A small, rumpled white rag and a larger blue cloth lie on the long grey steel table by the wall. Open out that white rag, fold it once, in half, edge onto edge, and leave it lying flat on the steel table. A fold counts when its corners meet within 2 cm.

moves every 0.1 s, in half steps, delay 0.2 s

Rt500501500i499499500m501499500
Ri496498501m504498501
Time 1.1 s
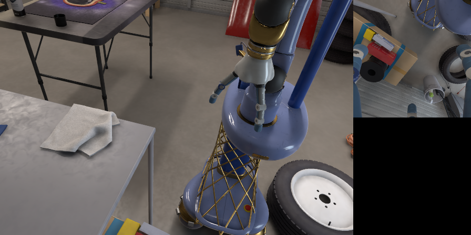C540 R550599383500600500596500470142t500418647i570541647m430541647e593531451

Rt500520506i483490505m517490505
Rt500525507i483490505m517490505
Rt500525506i483490504m517490504
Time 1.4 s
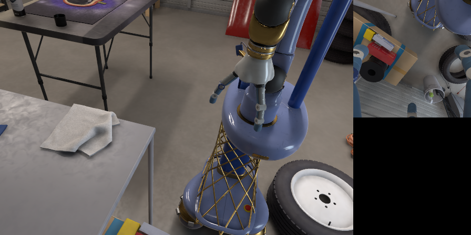C540 R550599383500600500596500470136t500423648i565538648m435538648e593531451

Rt500529501i485491502m515491502
Rt500532497i488493501m512493501
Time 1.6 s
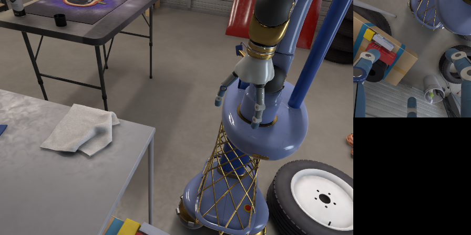C540 R550599383500600500596500470105t500442653i553531652m447531652e593531451

Rt500532494i491495500m509495500
Rt500530490i494497499m506496499
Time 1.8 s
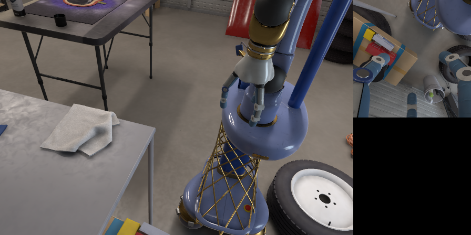C540 R550599383500600500596500470079t500462653i545526653m455526653e593531451

Rt500529486i495497498m505497498
Rt500527483i495497498m505498498
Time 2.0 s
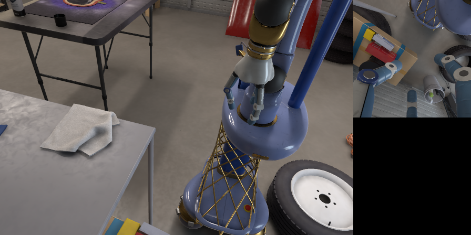C540 R550599383500600500596500470059t500482648i541523652m459523652e593531451

Rt500524480i495497498m505498498
Rt500520480i495497498m505497498
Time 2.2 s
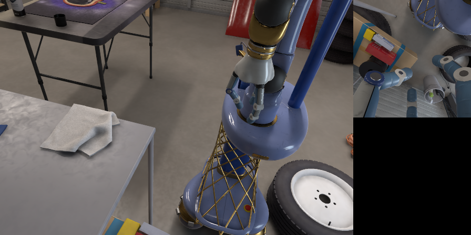C540 R550599383500600500596500470042t500501638i537522651m463521651e593531451

Rt500516482i495497498m505497498
Rt500513479i495497497m505497497
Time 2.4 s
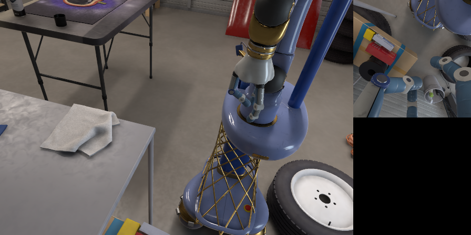C540 R550599383500600500596500470048t500516625i534520650m466520650e593531451

R500502500t500508489e500492500
Rt500503493e499482497
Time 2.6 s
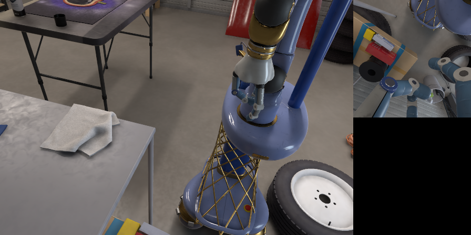C540 R550599383500600500596500470048t500524613i531518648m469518648e593531451

Rt500500496e499474497
Re499470497
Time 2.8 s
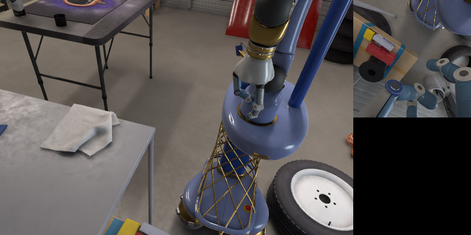C540 R550600383500600500596500470048t500528607i529517647m471517647e593529450

Rt500500496e497466497
Rt500500496e497462495
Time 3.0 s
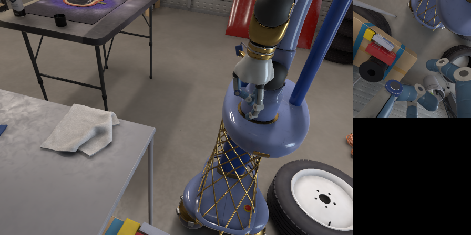C540 R550600383500600500596500470048t500527604i529517647m471517647e592526450

Rt500500496e497460495
Re496462494
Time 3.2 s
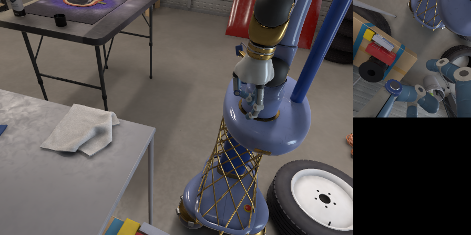C540 R550600383500600500596500470048t500528602i529517647m471517647e592522449

Re496464494
R500498500e497468495
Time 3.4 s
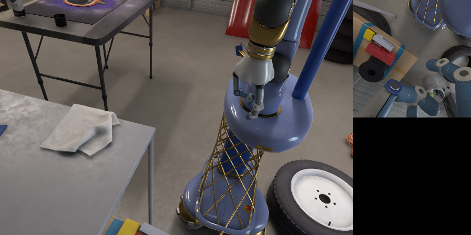C540 R550600383500600500596500470048t500528599i529517647m471517647e591518449

Rt500500501e497474495
hold
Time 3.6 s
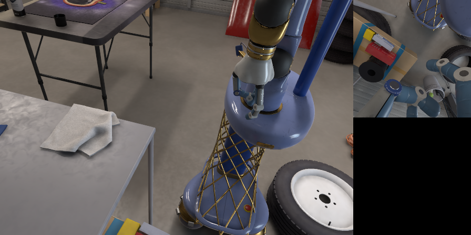C540 R550600383500600500596500470048t500528599i529517647m471517647e591514448

Rt500501502e500490500
Rt500501502
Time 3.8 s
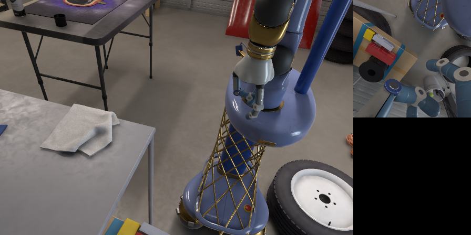C540 R550600383500600500596500470048t500528600i529517647m471517647e591512447

R500498500
Rt500500501
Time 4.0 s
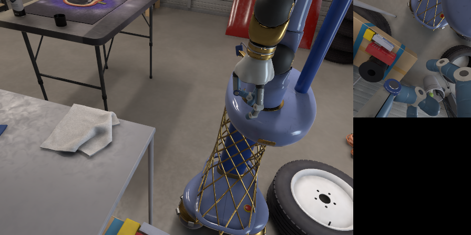C540 R550600383500600500596500470048t500528601i529517647m471517647e591511447

hold
hold
R458508511499528502500
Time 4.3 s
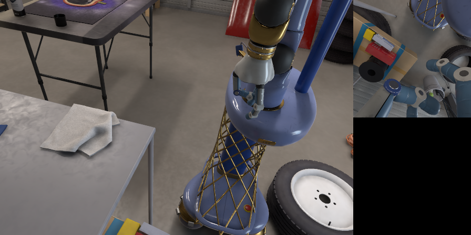C540 R550600383500600500596500470048t500528602i529517647m471517647e591511447

R418516523499556502500
R402520528499566502500
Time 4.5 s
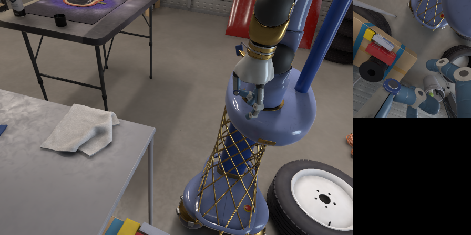C540 R546600384499600500593501462048t500528602i529517647m471517647e590511446

R404520527499566504500
R407520525499566504500
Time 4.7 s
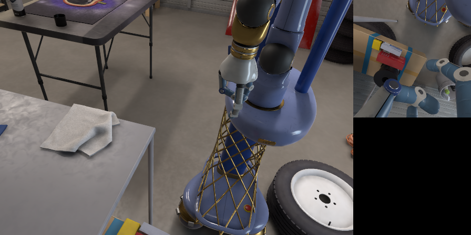C540 R535602387499600500580500441048t500528602i529517647m471517647e587512443

R407520525497566503500
R407520525497566503500
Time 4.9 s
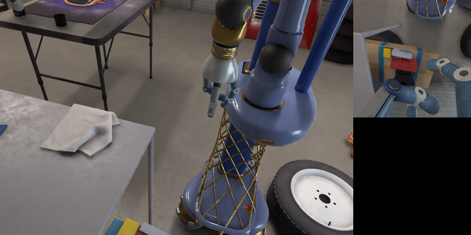C540 R525605389498600500563501422048t500528602i529517647m471517647e583512439

R408520523498566506500
R408520522498566506500
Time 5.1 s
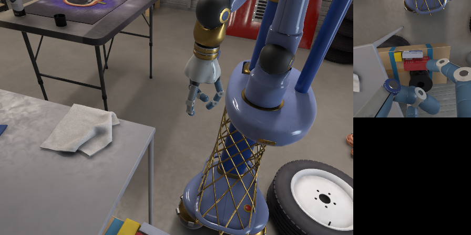C540 R515607392498600499542500409048t500528602i529517647m471517647e578513435

R409520520497566503500
R409522520495566503500
